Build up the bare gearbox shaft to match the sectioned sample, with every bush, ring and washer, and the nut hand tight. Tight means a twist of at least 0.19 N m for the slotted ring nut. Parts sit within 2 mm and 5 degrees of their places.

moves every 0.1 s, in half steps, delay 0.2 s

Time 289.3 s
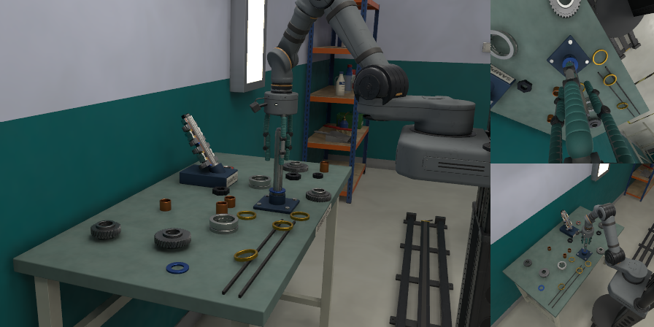C514 R528586615500600500594500465053e555470587

R498406499
R491422499
R470446499
R450472499
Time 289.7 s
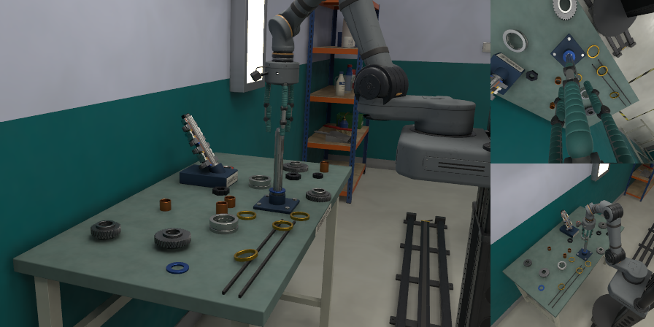C514 R528564615499600500594501465054e564462579

R428506497
R412534496
R409556494
R413572494
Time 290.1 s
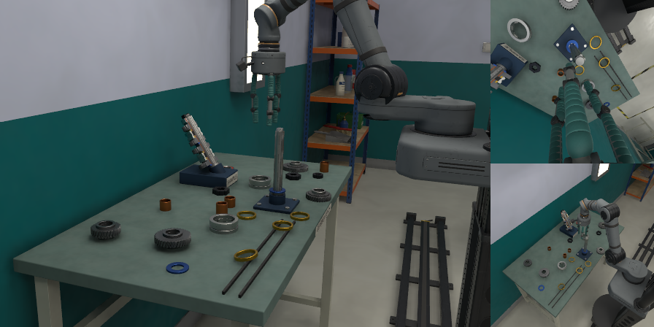C514 R516560614500600500594500465053e560464579

R427584495
R439592497
R453600498
R466606499
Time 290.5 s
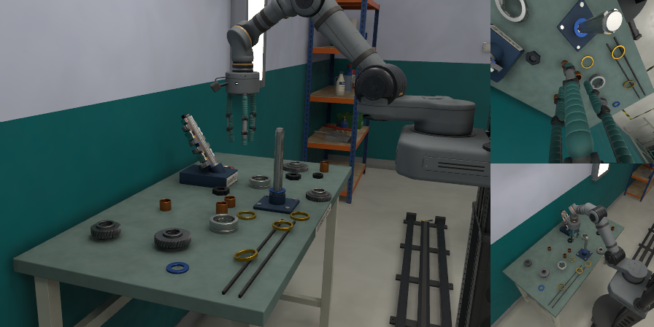C514 R499577613501600499594498465053e543475584

R478604499
R486594501
R495580501
R497564501
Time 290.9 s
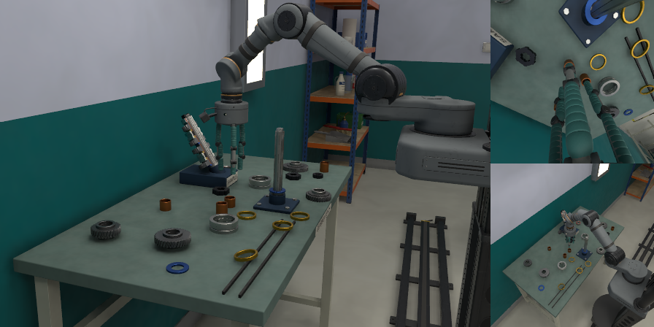C514 R492599613501600499594499465053e533489587

R499544502
R497526501
R500512500
hold
